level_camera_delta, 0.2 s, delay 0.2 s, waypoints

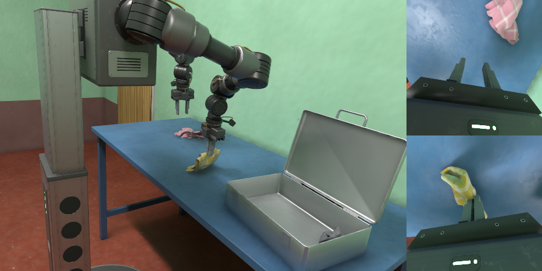R 62 445 1229, -4 100 6, 57 7 -82, 3. L -84 358 1582, 3 99 12, 90 -7 42, 40. Base. Camera 541, 2 29 96, 100 -8 0

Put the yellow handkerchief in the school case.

R504454493495500497503 L500500500501500500500 B500500500
